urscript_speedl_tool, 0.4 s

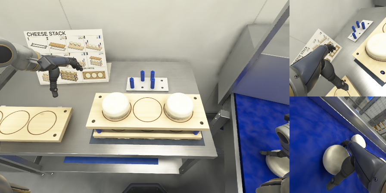R 571 625 146, -3 100 1, 89 3 -45, 96, tips 15 -30 112, 21 124 112, 4 124 113, -12 125 110, -30 121 88. L -287 381 374, 0 100 -1, -31 -1 -95, 96, tips 15 25 116, 21 -119 116, 4 -119 117, -12 -120 113, -28 -115 94. Base. Head 0 52. Camera 638, 0 78 62, 100 0 0

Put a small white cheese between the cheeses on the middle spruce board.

speedl(in_tool([0.001, 0.002, 0.026, 0.00, -0.01, -0.02]), a=5) # right
rq_move(0) # right
set_thumb([0.000, 0.000, 0.000]) # right
set_index([0.000, 0.000, 0.000]) # right
set_middle([0.000, 0.000, 0.000]) # right
set_ring([0.000, 0.000, 0.000]) # right
set_little([0.000, 0.000, 0.000]) # right
speedl(in_tool([0.000, 0.000, 0.000, 0.00, 0.00, 0.00]), a=5) # left
rq_move(0) # left
set_thumb([0.000, 0.000, 0.000]) # left
set_index([0.000, 0.000, 0.000]) # left
set_middle([0.000, 0.000, 0.000]) # left
set_ring([0.000, 0.000, 0.000]) # left
set_little([0.000, 0.000, 0.000]) # left
set_base([0.000, 0.000, 0.000])
set_head([0.00, 0.00])
